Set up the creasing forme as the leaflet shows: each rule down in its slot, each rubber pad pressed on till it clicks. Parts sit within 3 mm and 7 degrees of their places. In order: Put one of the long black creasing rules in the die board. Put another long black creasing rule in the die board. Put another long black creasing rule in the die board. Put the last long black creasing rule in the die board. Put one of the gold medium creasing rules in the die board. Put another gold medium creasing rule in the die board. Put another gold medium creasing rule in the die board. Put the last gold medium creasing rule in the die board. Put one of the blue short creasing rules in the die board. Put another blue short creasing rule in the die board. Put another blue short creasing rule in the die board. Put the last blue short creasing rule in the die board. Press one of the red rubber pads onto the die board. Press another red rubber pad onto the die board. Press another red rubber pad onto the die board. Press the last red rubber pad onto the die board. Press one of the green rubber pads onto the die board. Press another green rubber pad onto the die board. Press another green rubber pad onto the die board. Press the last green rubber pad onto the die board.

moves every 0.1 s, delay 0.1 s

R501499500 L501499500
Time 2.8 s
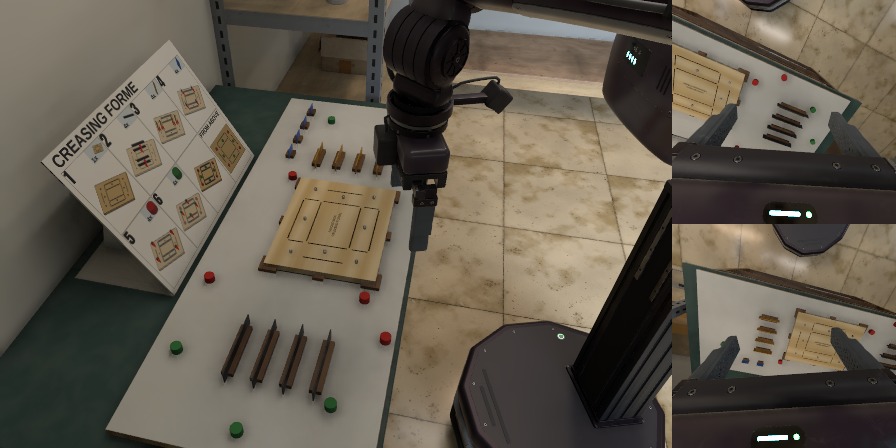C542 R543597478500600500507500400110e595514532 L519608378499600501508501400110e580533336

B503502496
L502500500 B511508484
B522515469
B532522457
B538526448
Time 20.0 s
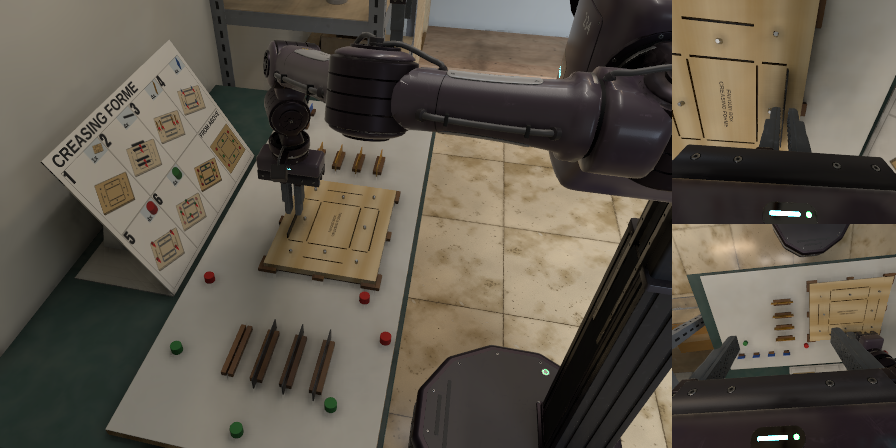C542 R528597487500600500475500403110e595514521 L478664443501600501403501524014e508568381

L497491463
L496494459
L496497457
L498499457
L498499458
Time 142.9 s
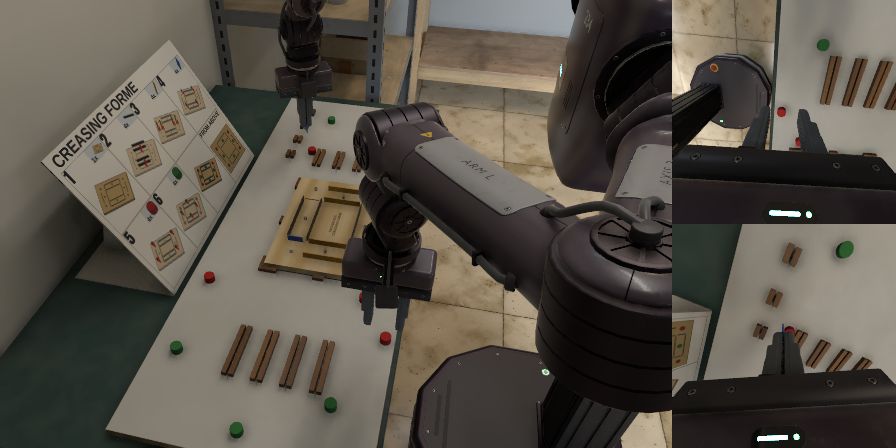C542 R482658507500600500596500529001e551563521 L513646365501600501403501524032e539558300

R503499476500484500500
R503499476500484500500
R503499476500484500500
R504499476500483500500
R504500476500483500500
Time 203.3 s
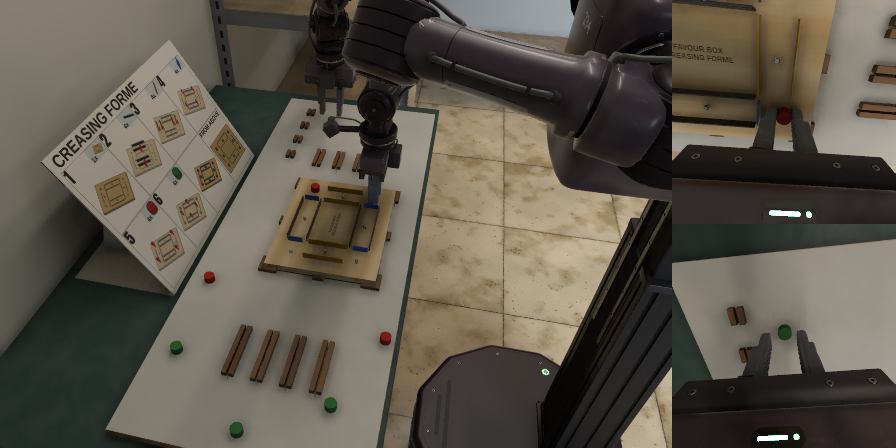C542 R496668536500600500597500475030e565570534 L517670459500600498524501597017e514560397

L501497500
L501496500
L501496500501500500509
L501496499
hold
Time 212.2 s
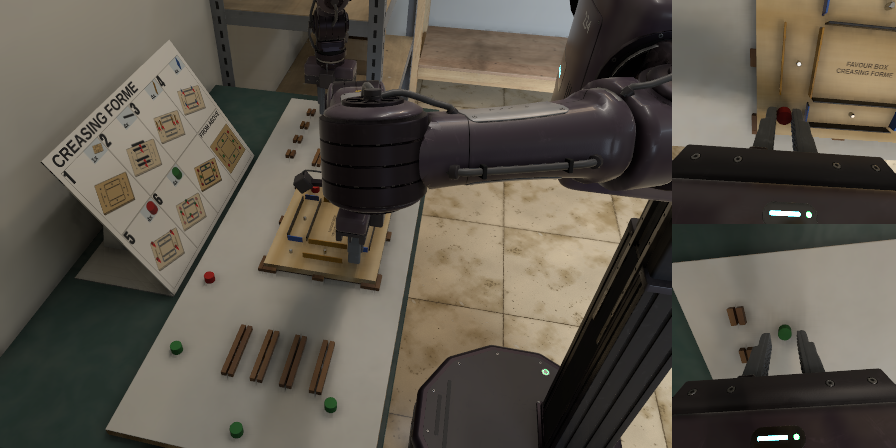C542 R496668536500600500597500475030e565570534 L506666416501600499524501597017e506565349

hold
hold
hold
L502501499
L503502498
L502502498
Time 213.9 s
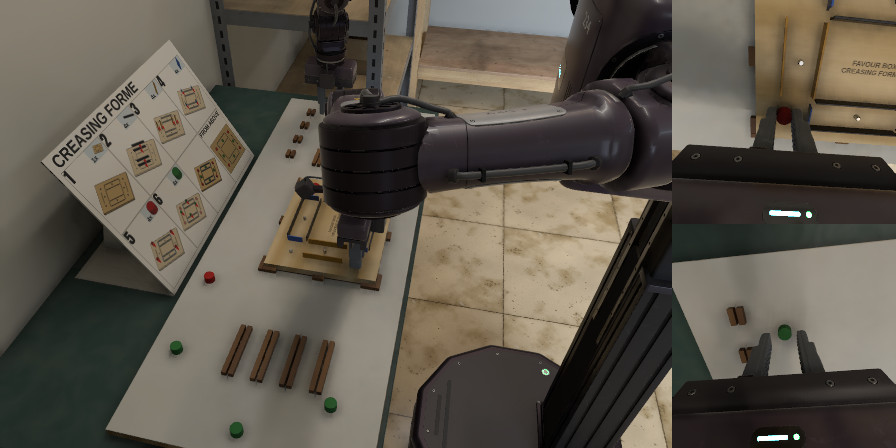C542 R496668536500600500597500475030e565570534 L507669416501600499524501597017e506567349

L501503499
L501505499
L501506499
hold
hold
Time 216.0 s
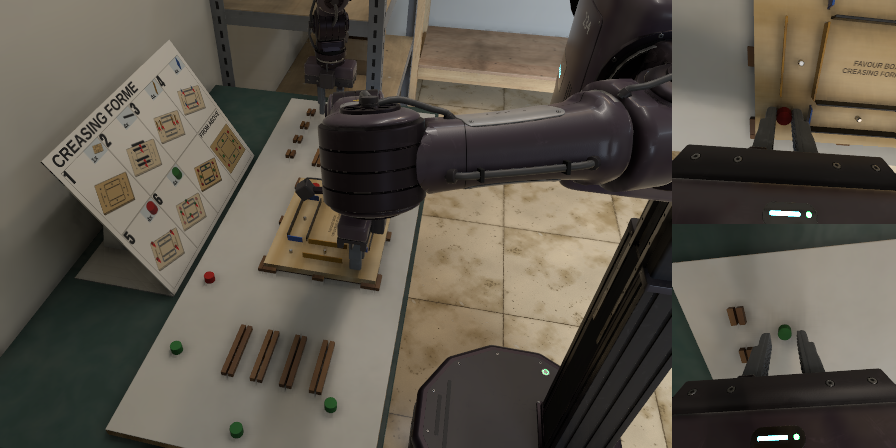C542 R496668536500600500597500475030e565570534 L507670416501600498524501597018e506568350

L501496499
hold
hold
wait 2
L501498499501500501515
L501498499501500501506
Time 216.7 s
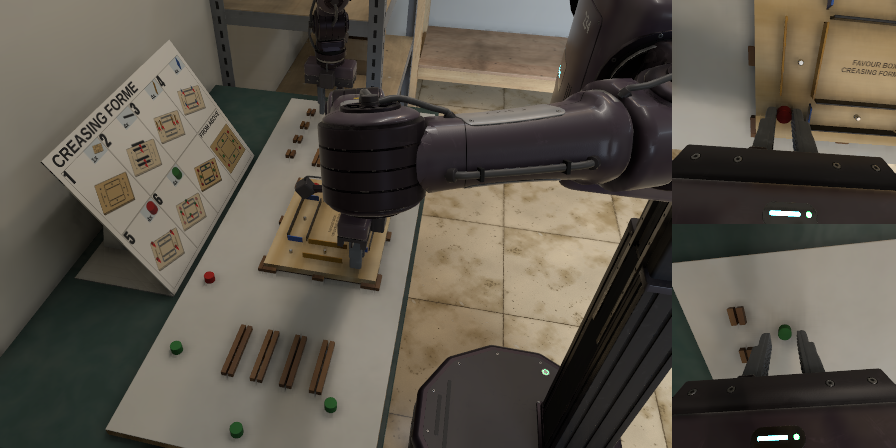C542 R496668536500600500597500475030e566570534 L507669416501600498524501597018e506567350

L501499499500500500500
hold
L500500499500500500497
hold
L501499498
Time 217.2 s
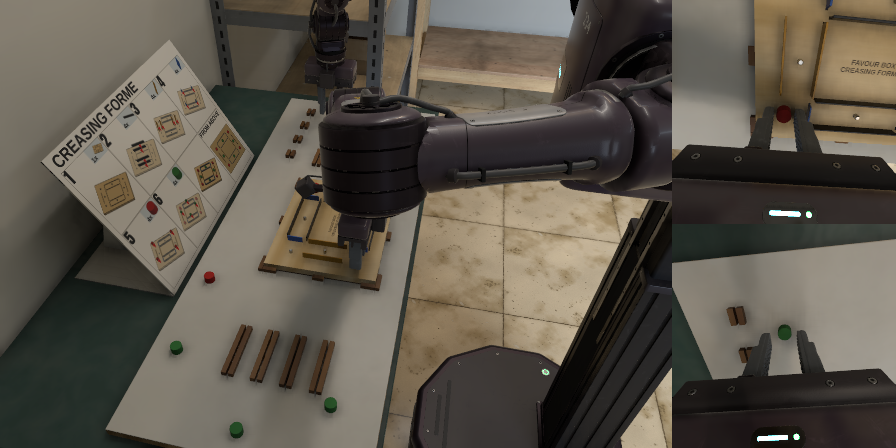C542 R496668536500600500597500475030e566570534 L507669416500600499524501597024e506567349

hold
L501499499500500500497
hold
hold
hold
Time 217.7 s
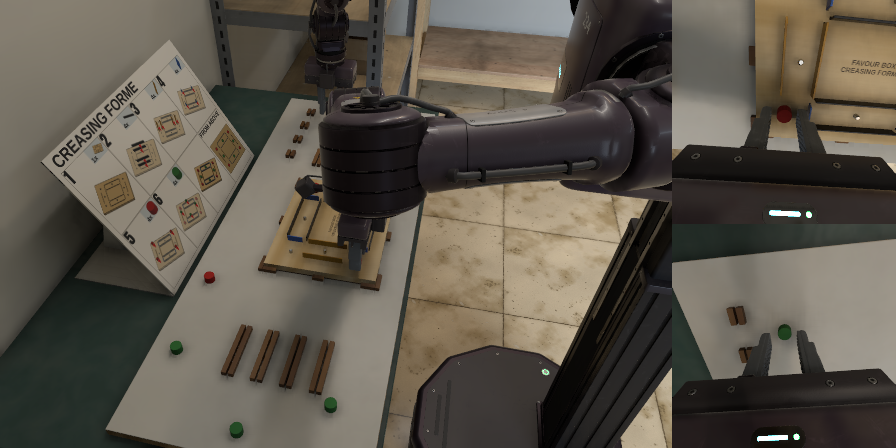C542 R496668536500600500597500475030e565570534 L507669416501600499524501597029e506567349

L501500499500500500509
hold
hold
L501494499
L500488499500500500506
L498485499500499500500
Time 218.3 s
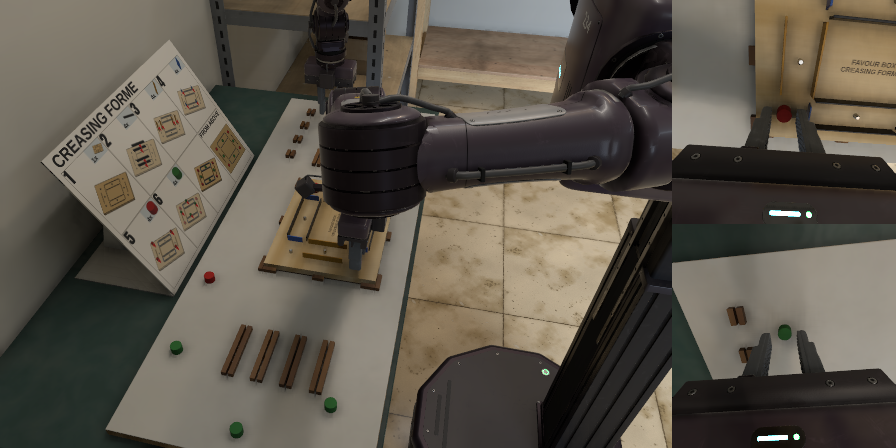C542 R496668536500600500597500475030e565570534 L507668416501600498524501597028e506567349

L495485498500497500500
L484486497500493500500
L471488496500490500500
L463493495501487500500
L460498495500486500500
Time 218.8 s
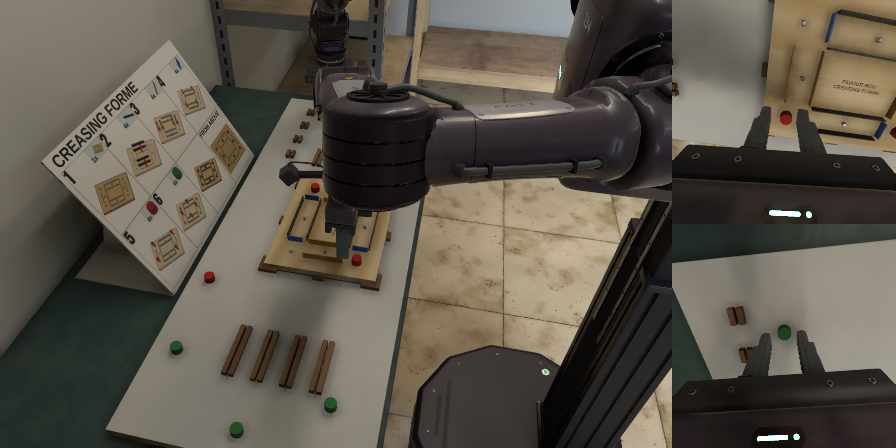C542 R496668536500600500597500475030e565570534 L499660415501600498515501599030e507563348

L460500495500485500500e498500509
L461499495500485500500
L460498495500486501500
L460499496500486501500
L460499496500485501500
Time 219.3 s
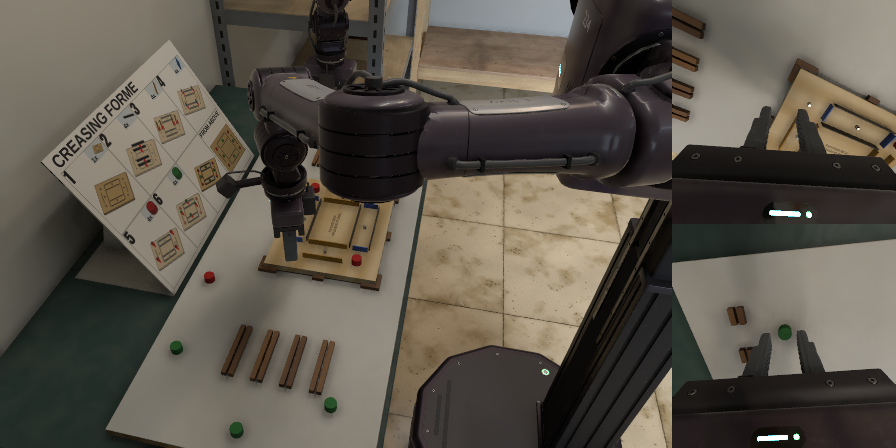C542 R496668536500600500597500475030e565570534 L476660413502600499487501599030e506563351

L460499495500485500500
L461500495500485500500
L462502495500484501500
L466508495500487501500
L472515495500491501500
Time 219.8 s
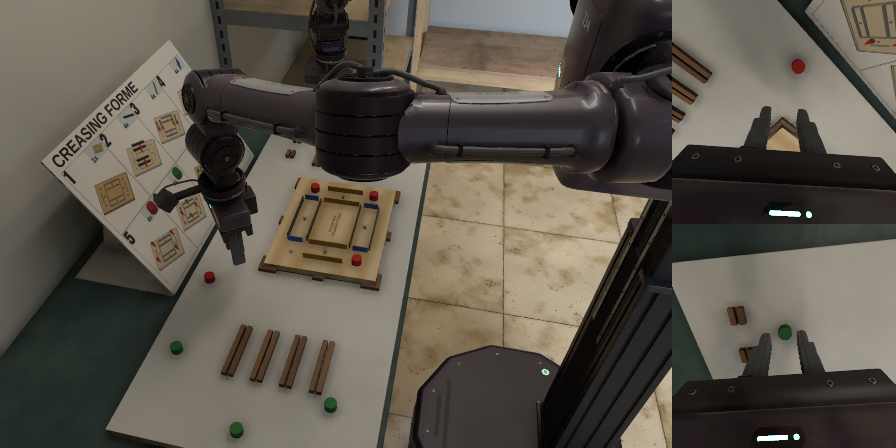C542 R496668536500600500597500475030e566570534 L453660412502600499458502591030e505567364

L480516496500494501500
L488513497501497501500
L495509498e506514522
L501506498
L503504498
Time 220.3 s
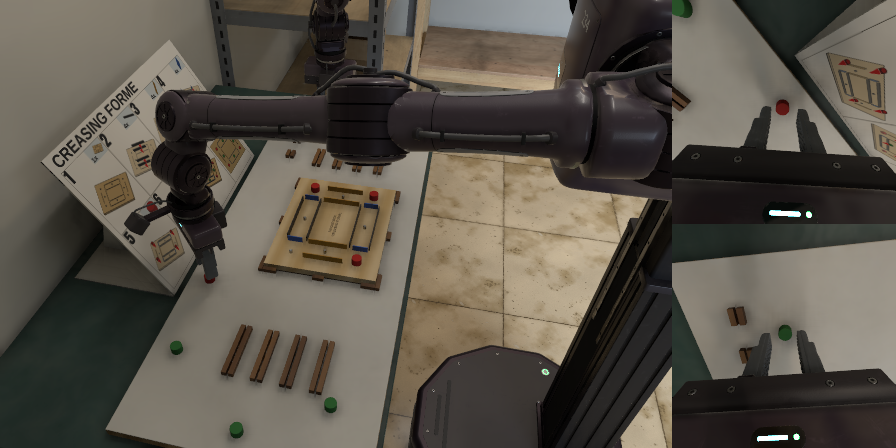C542 R496668536500600500597500475030e566570534 L442668411502600500449501586030e508577381

L504505498
L504506497
L504505497
L504504498
L504504498
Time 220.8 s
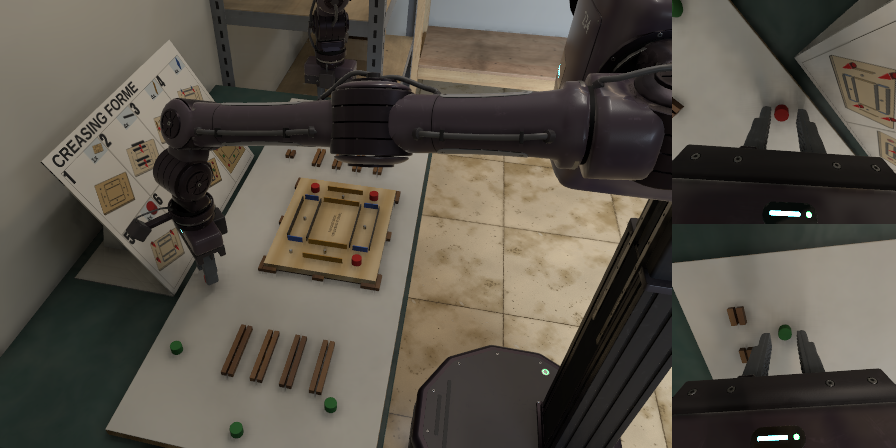C542 R496668536500600500597500475030e566570534 L442671411502600500449501586030e509579383

L505502498
hold
hold
hold
L504499498500499500470
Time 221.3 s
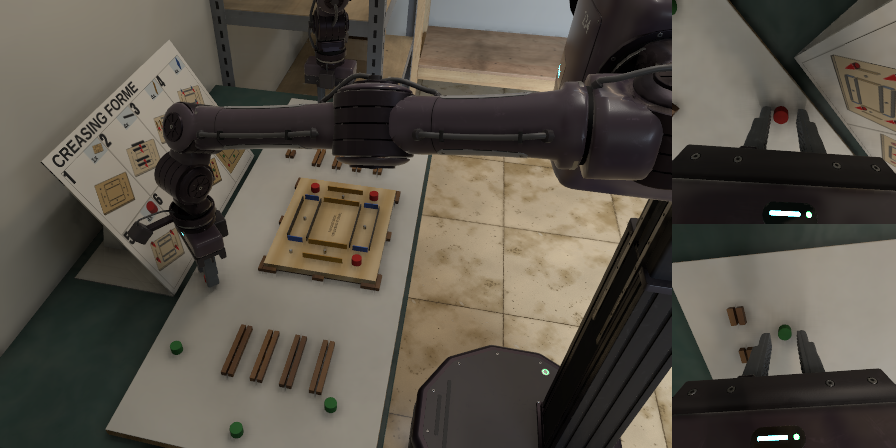C542 R496668536500600500597500475030e566570534 L442673411501600500449501586030e509580384

hold
hold
hold
hold
hold
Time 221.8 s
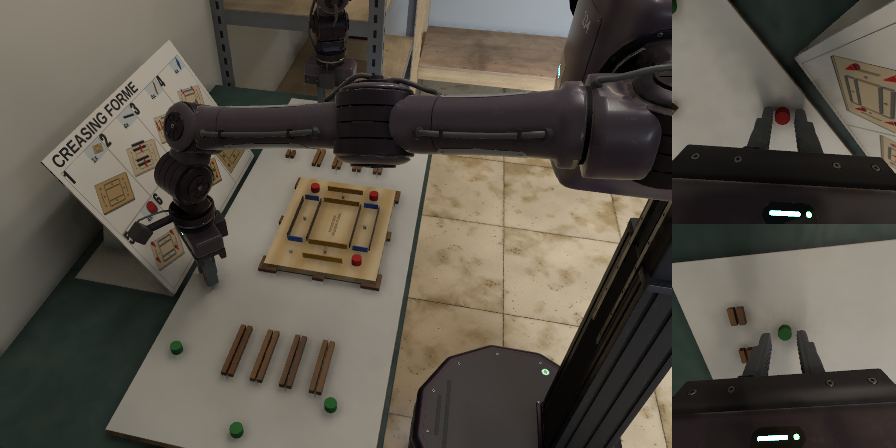C542 R496668536500600500597500475030e566570534 L442673411502600500448501586018e510581385

hold
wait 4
L505494497
L505488497500501500500
L507483497500503500500
L512480499500506500500
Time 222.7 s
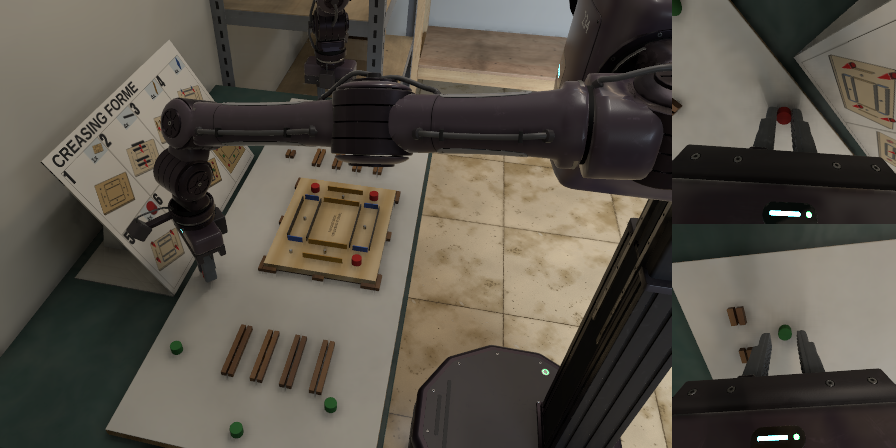C542 R496668536500600500597500475030e566570534 L442671411501600500449501586016e509579383

L519477502500510500500
L525478506500513500500
L527486508500515500500
L527495508500516499500
L525499507500516499500
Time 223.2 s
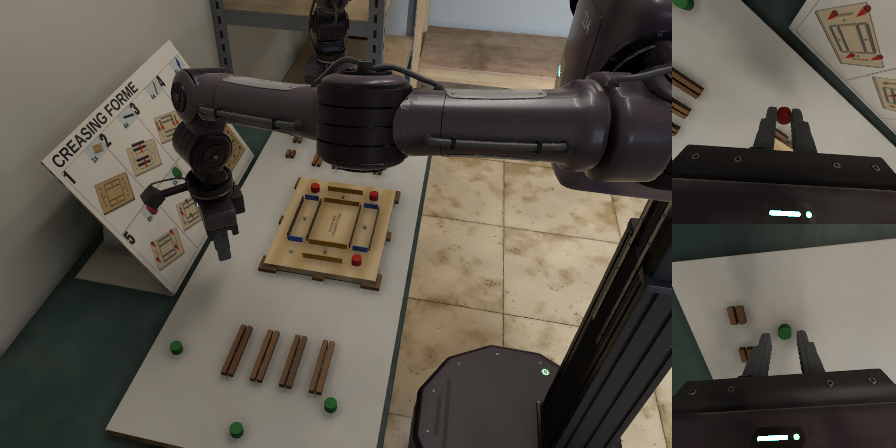C542 R496668536500600500597500475030e566570534 L451660414500600499467501594016e505568367

L524500507500516499500
L523500507500516500500
L523499508501516500500
L525499508501516500500
L526501507500516500500
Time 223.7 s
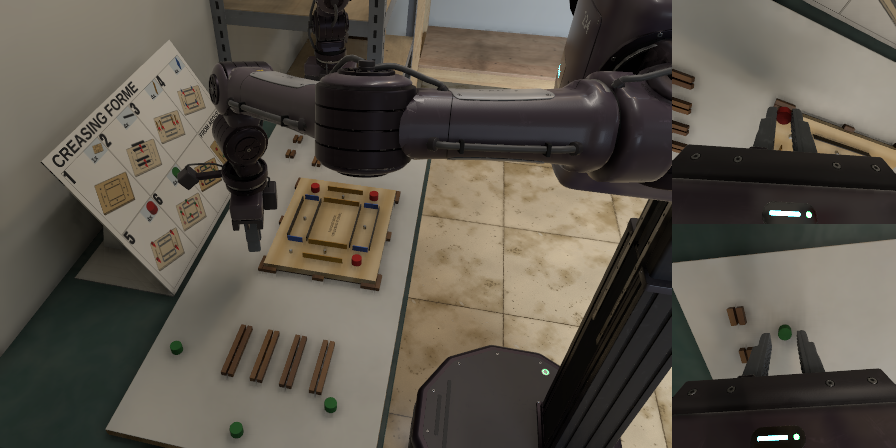C542 R496668536500600500597500475030e566570534 L464660419501600499498501600016e505565362

L524504507500513500500
L521506506500511499500
L516506504500508499500
L511505503500505500500
L507505501500503500500
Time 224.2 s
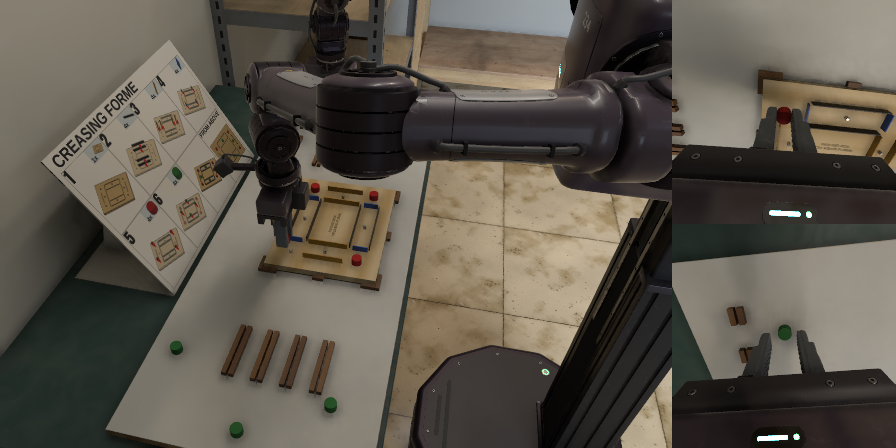C542 R496668536500600500597500475030e566570534 L476662423501600499522501598016e505565360

L504505499
L502505499
L501505499
L500503499
L500502499
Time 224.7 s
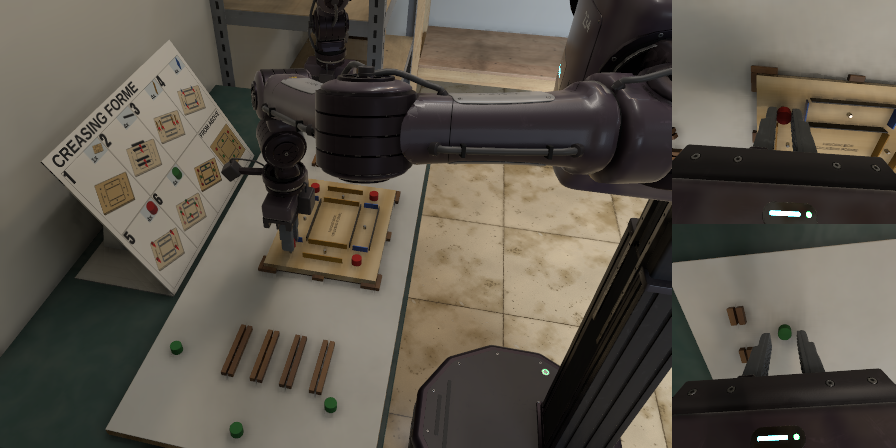C542 R496668536500600500597500475030e566570534 L477666423501600498524501597016e505566361

L501501498
L502501498
hold
L501500499
hold
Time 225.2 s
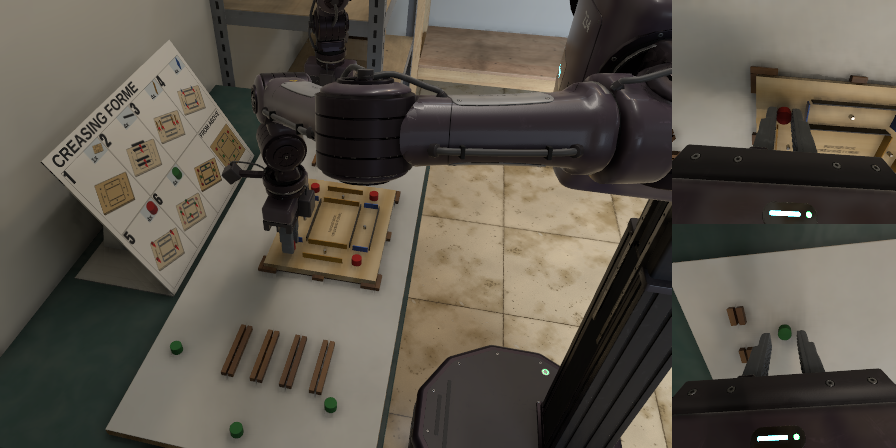C542 R496668536500600500597500475030e566570534 L477667423501600499524501597016e505567361

hold
L500500498
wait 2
L501500499
L501501499
L501502498
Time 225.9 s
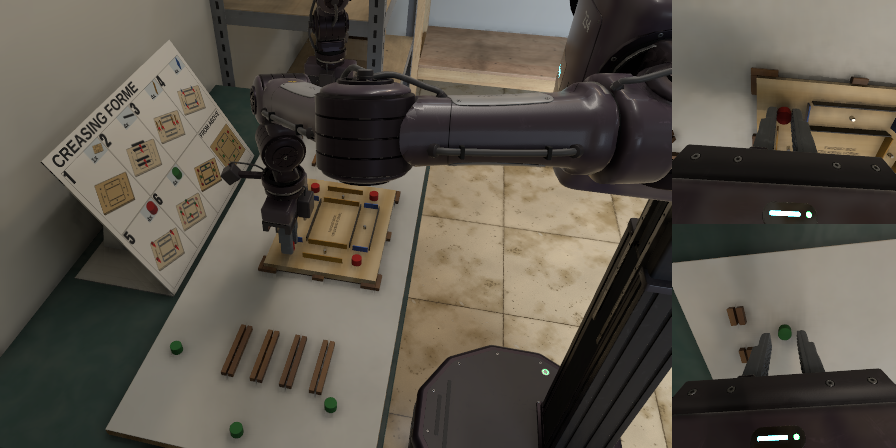C542 R496668536500600500597500475030e566570534 L477667423501600499524501597016e505567361

L501502498
L501502498
L501502499
hold
hold
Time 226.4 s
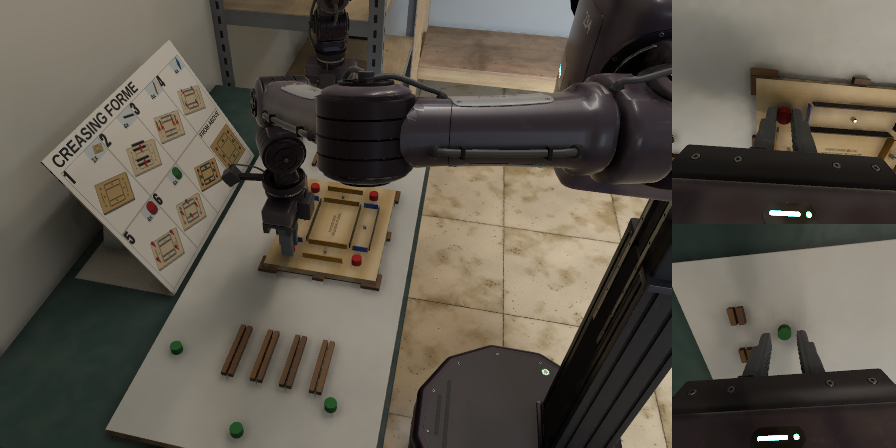C542 R496668536500600500597500475030e566570534 L477668423501600498524501597016e505568362

L501500499
L501498499
hold
hold
L502500499
L502501499
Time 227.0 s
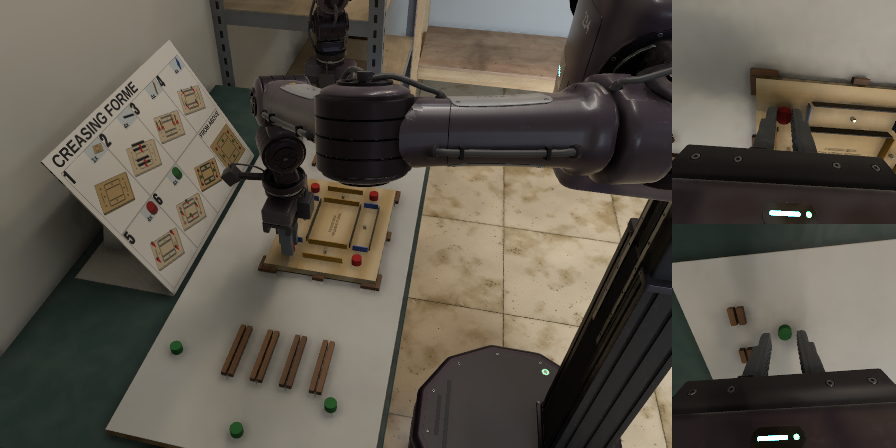C542 R496668536500600500597500475030e566570534 L477668423501600498524501597016e505567361

L502502498
L501502498
L501502499
hold
hold
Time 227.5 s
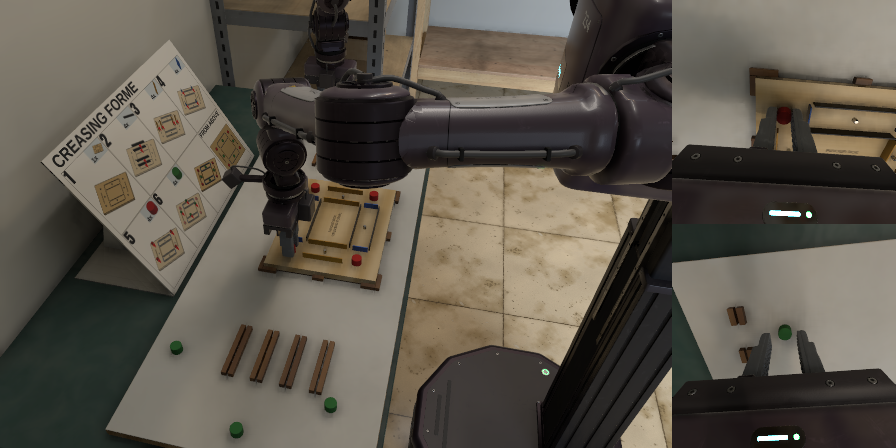C542 R496668536500600500597500475030e566570534 L477669423501600498524501597016e505568361

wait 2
L501500498
L501502498
L501503498
L501503499
L500504499
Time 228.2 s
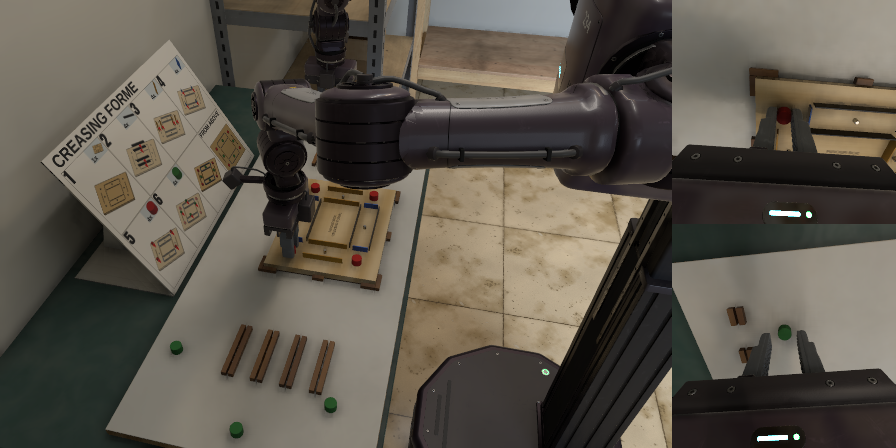C542 R496668536500600500597500475030e566570534 L477669423501600498524501597017e505568361

L500506498
hold
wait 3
L500505498
L500503498
L501502499
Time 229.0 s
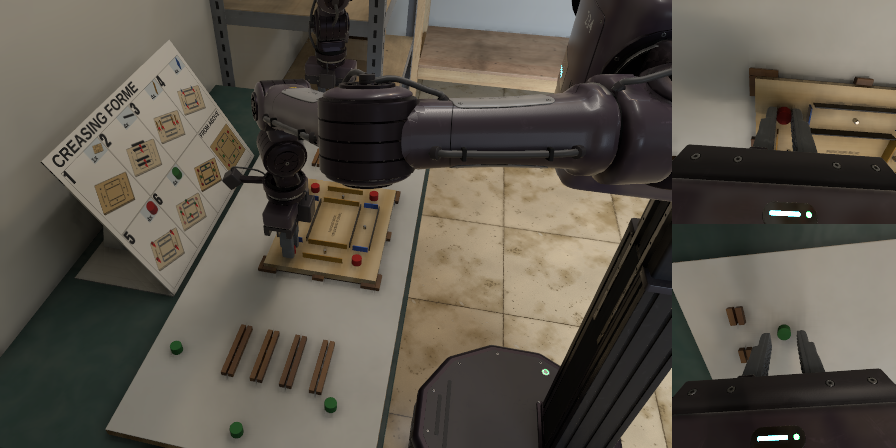C542 R496668536500600500597500475030e565570534 L477669423501600499524501597016e505569362

L501500499
hold
hold
L501500499500500501509
hold
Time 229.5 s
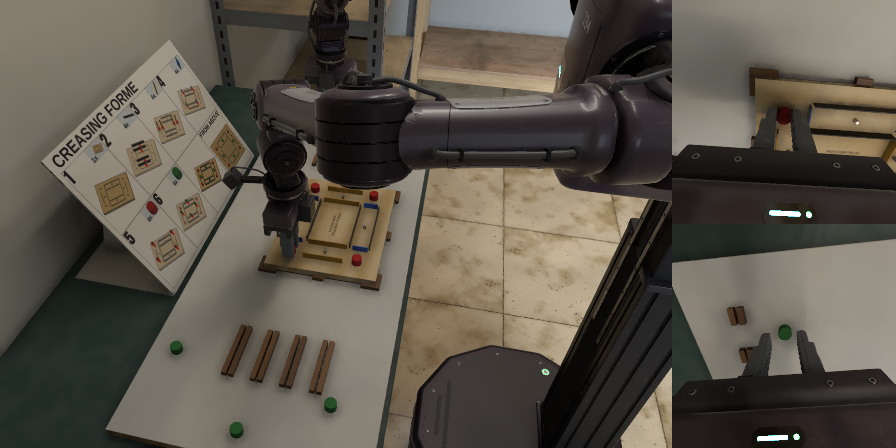C542 R496668536500600500597500475030e565570534 L477669423501600498524501597016e505568362

hold
hold
L501499499
L501498499501500500509
hold
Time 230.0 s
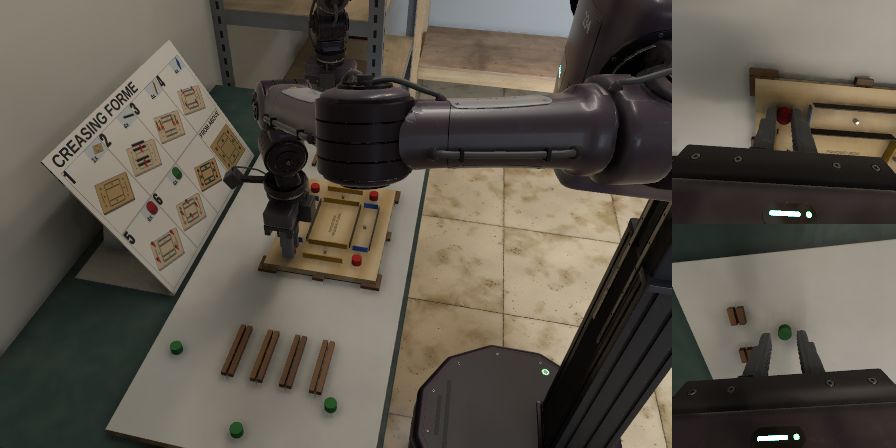C542 R496668536500600500597500475030e566570534 L477669423500600498524502597017e505568362

L500497499500500500509
L500496499
L500496499500500500509
hold
hold
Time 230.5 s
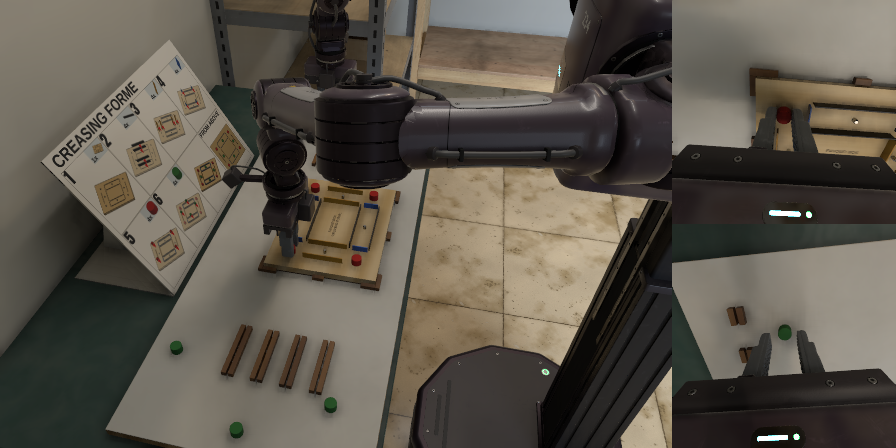C542 R496668536500600500597500475030e566570534 L477669423501600499524501597018e505568361

hold
L501498498500500500514
L501498498500500500506
L501500499500500500497
L501500499
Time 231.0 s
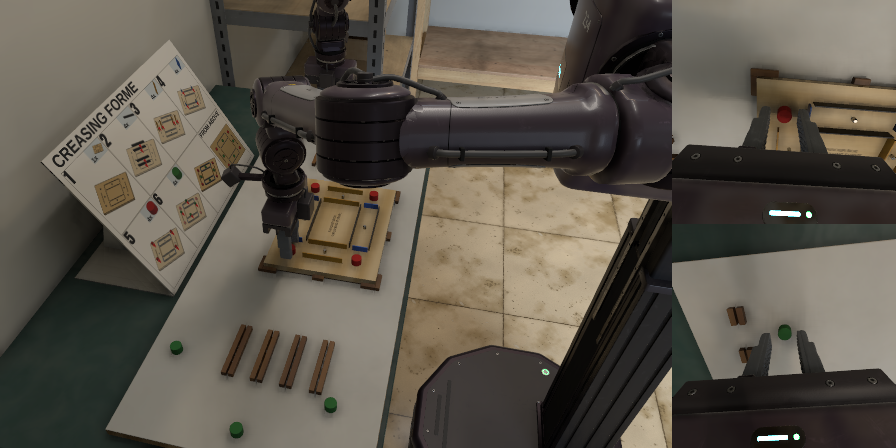C542 R496668536500600500597500475030e566570534 L477668423501600499524501597032e505568361

hold
L502500498500500500509
L501500498500500500497
L501499499500500500497
hold
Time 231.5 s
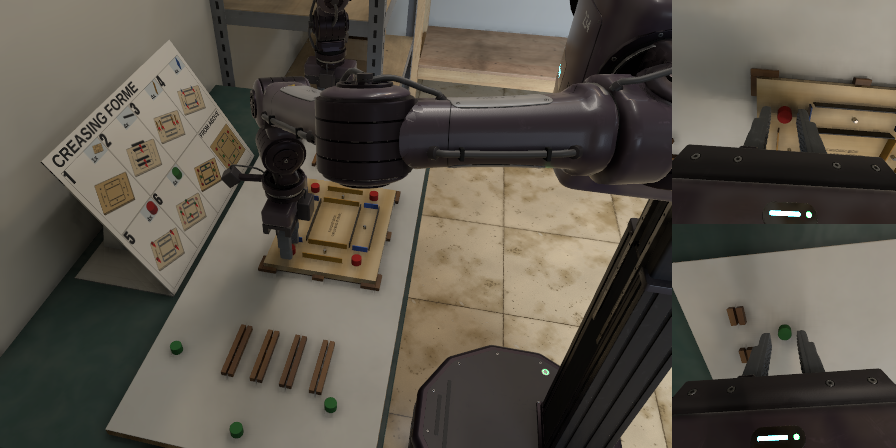C542 R496668536500600500597500475030e566570534 L477668423501600498524501597030e505568361

L501499499
L501500499500500501509
L501500498500500501497
hold
L501499499
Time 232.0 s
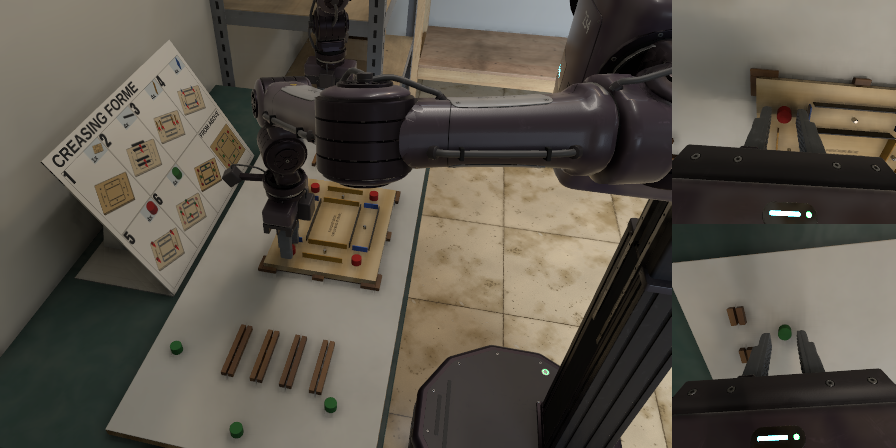C542 R496668536500600500597500475030e566570534 L477668423500600498524502597029e505568361

hold
L501499499
hold
L501497499
L501493499
L501488498501500500506
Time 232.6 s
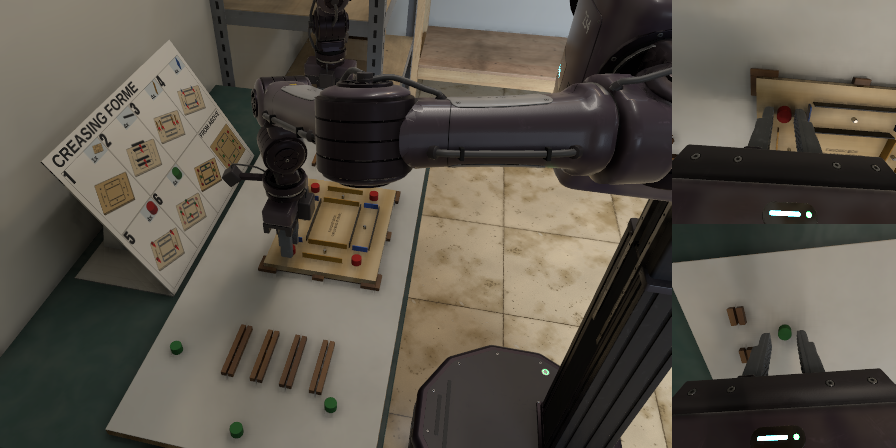C542 R496668536500600500597500475030e566570534 L477668423500600498524502597024e505568361

L500485496
L494485490
L485488480
L479492472
L476496468e502495492
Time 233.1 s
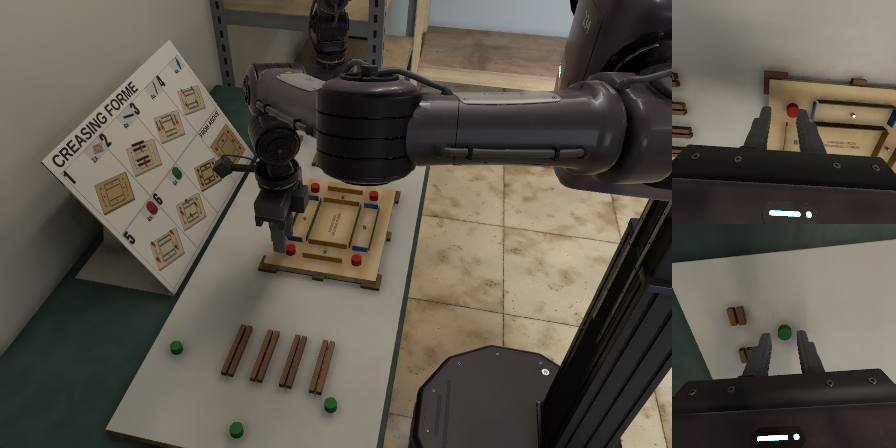C542 R496668536500600500597500475030e566570534 L474661419500600499524501597030e505564357

Re495501497 L476499468
L476499468e501500494
Re494499497 L475499467
L475501466
L474499468
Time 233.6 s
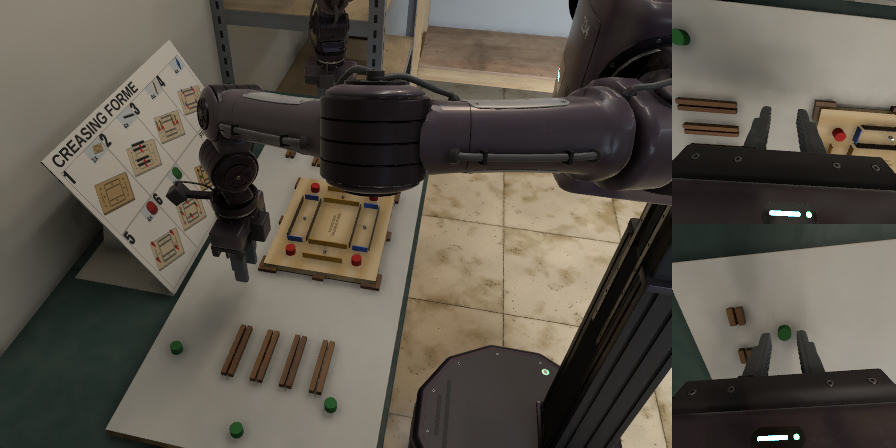C542 R496669536500600500597500475030e566570534 L459661401501600499524501597030e506562350

L475501468
L475499468
L476499467
L478503469
L480511473
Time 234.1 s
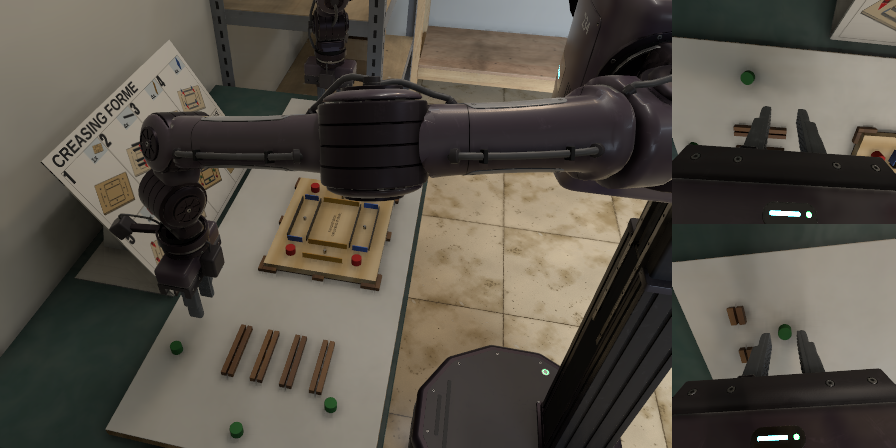C542 R496668536500600500597500475030e566570534 L444660384501600499524501597030e506563350

L484515480
L490515486e498525522
L496511492
L501509496
L503506499
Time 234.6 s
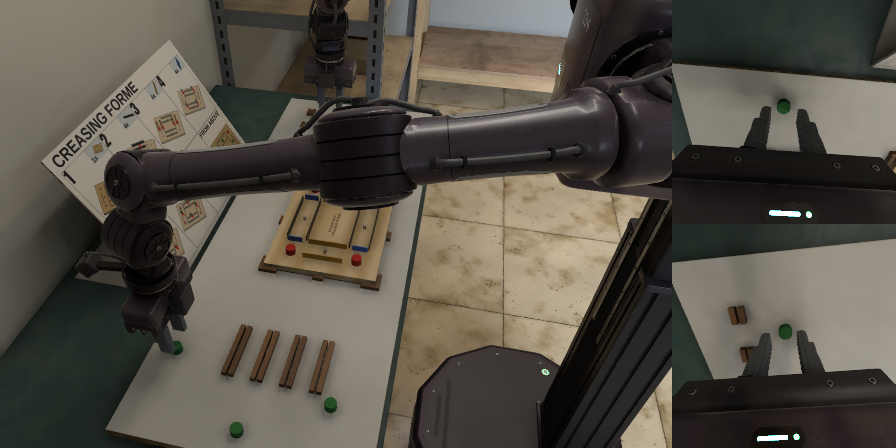C542 R496668536500600500597500475030e565569534 L435668374501600499524500597030e505572358

L503504500
L502504500
L503505499
L504505499
L504505499
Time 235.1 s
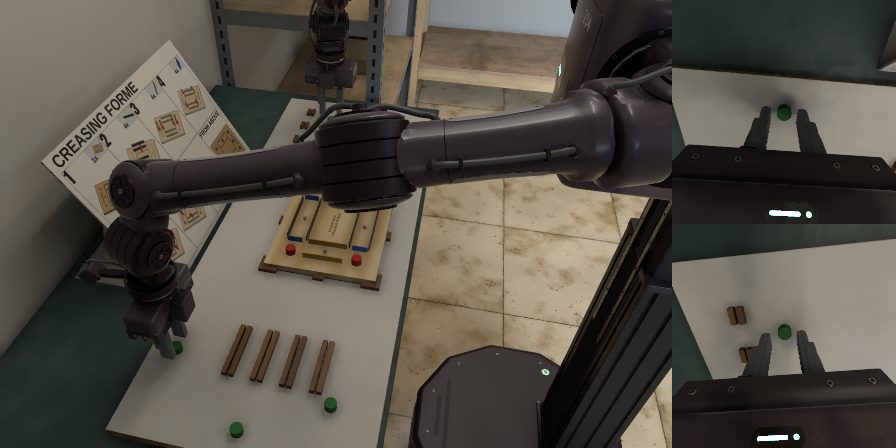C542 R496668536500600500597500475030e565569534 L435671374500600499525501597030e506575360

L504503499
hold
hold
L503499499500500500470
hold
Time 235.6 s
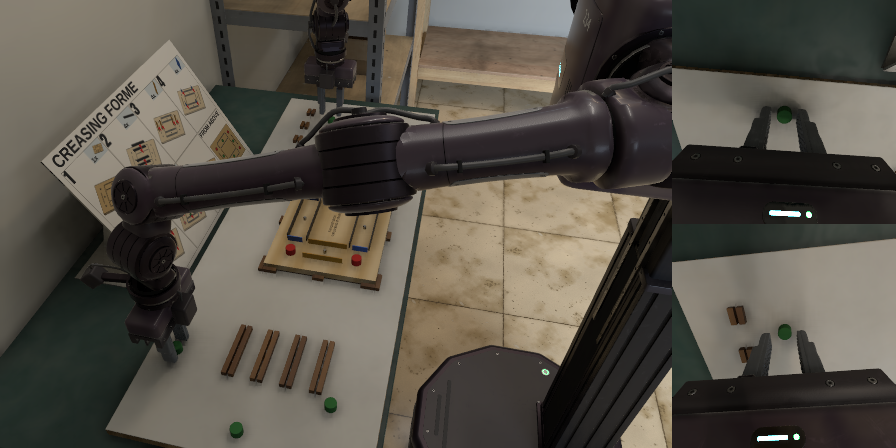C542 R496668536500600500597500475030e565569534 L435673374500600499524501597030e506576360

hold
hold
hold
hold
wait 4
L506499499
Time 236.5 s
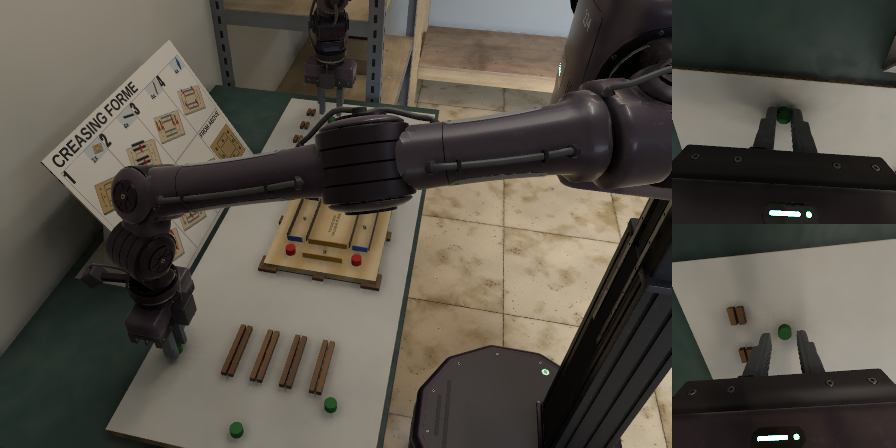C542 R496668536500600500597500475030e565569534 L435673374500600499524501597017e506576360

hold
hold
hold
hold
L504493499
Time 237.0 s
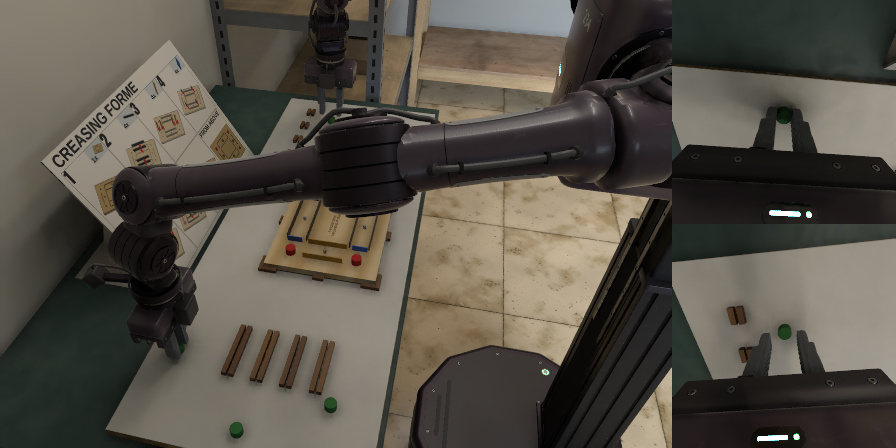C542 R496668536500600500597500475030e565569534 L436673374500600499524501597017e506576359

L504487499
L505481500
L508478504
L513477513
L518479523
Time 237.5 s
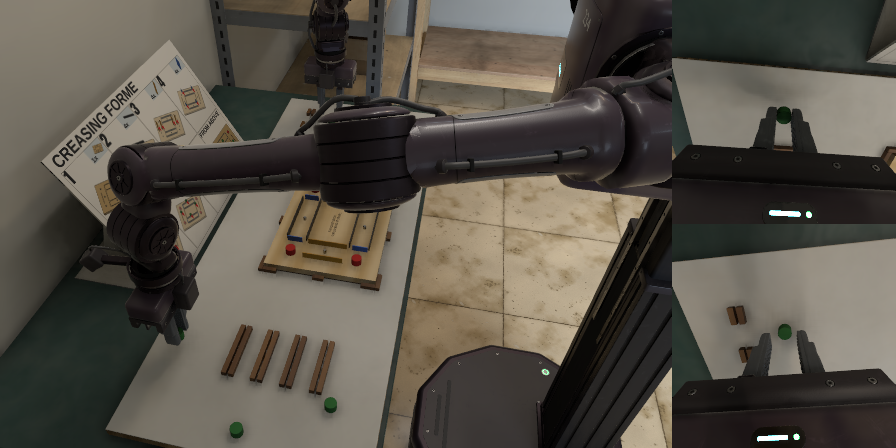C542 R496668536500600500597500475030e565569534 L437664376500600499524501597017e506570354

L521488528
L522496530
L522500530
L522500530
L523500531
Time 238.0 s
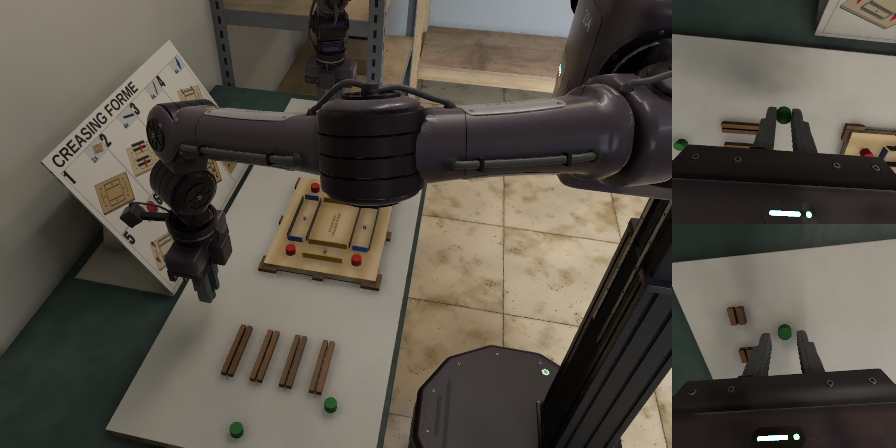C542 R496668536500600500597500475030e565569534 L449660392500600499524501597017e506565351

L523499532
L522499532
L522499531
L522499531
L521499531
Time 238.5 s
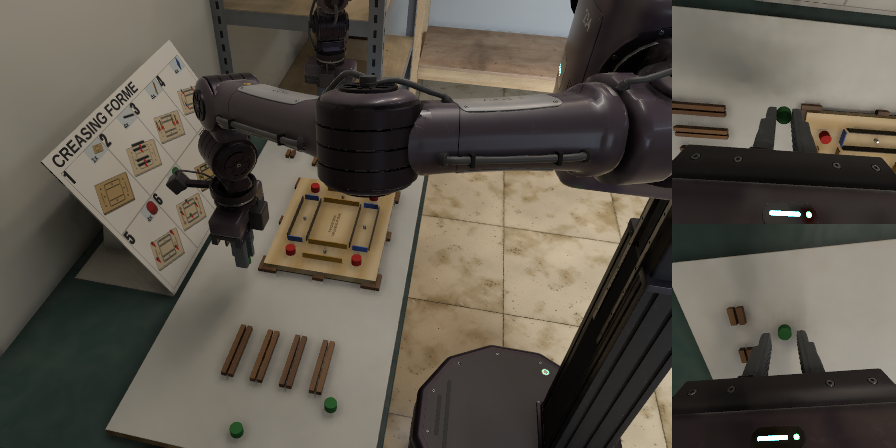C542 R496668536500600500597500475030e565569534 L461660410500600499524501597017e505565355

L521499531
L522499531e500495524
L522499530
L521497530
L522499530e502501525
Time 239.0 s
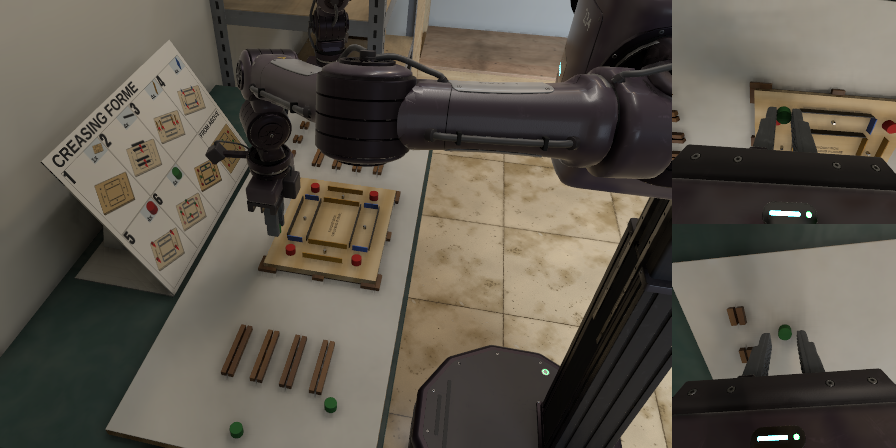C542 R496668536500600500597500475030e565569534 L472659428500600499524501597017e505564365

L521500530
L518503525
L515505520
L511506514
L507505509
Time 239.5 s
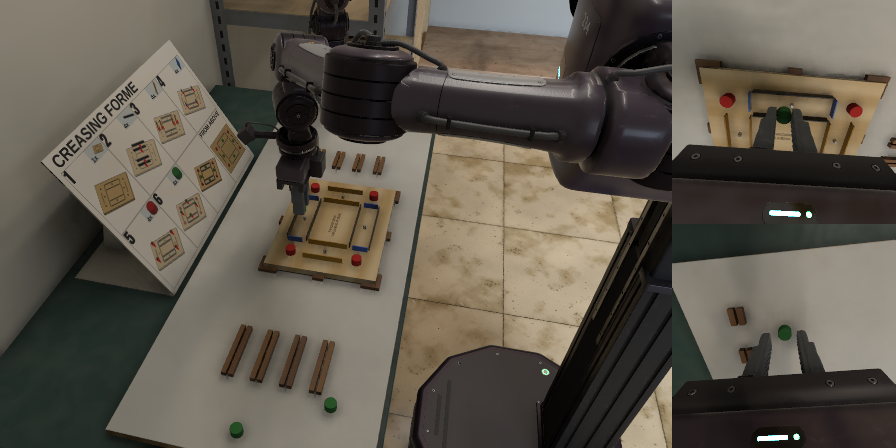C542 R496668536500600500597500475030e566570534 L482661443501600499525501597017e507566377

L504505504
L502505499
L501506498
L502506498
L501504499
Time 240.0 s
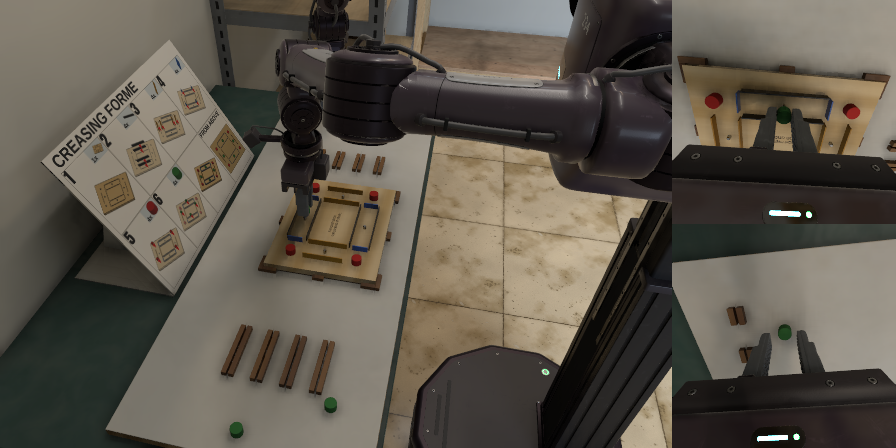C542 R496668536500600500597500475030e566570534 L484665445501600499524501597017e507568379

L500502499
L501501499
L502501499
hold
hold
